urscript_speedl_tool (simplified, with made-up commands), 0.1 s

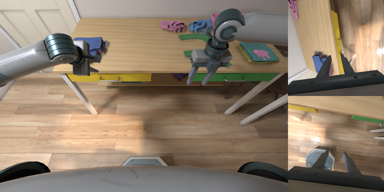R 243 458 372, 0 100 0, 100 0 0, 60. L -246 453 474, 0 82 58, 0 58 -82, 39. Base. Head 0 57. Camera 1366, 0 84 54, 100 0 0

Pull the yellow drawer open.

right: speedl(in_tool([0.003, -0.007, 0.000, 0.00, 0.00, 0.00]), a=5)
right: rq_move(136)
left: speedl(in_tool([-0.002, 0.004, 0.014, 0.00, 0.00, 0.00]), a=5)
left: rq_move(178)
set_base([0.004, 0.005, 0.00])
set_head([0.00, 0.00])
